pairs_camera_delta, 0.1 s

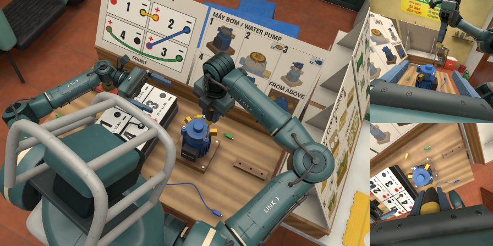R 75 -25 1015, -3 51 86, 73 60 -33, 29. L -85 -87 1130, 88 42 -22, -47 74 -48, 110. Base. Camera 1163, 3 -52 -85

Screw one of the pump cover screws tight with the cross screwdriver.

R: position x=+0 y=+2 z=+2 grip=-29 | L: position x=+0 y=+0 z=+0 | base forward=+0 left=+0 turn_left=+0.0
